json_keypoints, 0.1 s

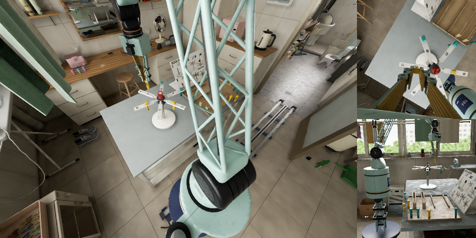R 692 -92 1203, 1 -3 -100, -91 -42 1, 21. Base. Camera 38 164 1643, 48 -38 -79, -62 -78 0
{"arm": {"points": [690.6, -88.3, 1323.2, 710.1, -83.8, 1203.2, 673.2, -100.7, 1203.4]}, "base": [0.0, 0.0, 0.000]}

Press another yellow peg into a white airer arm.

{"arm": {"points": [693.7, -83.1, 1302.3, 704.2, -80.6, 1182.4, 686.0, -88.9, 1182.3]}, "base": [0.0, 0.1, 0.000]}
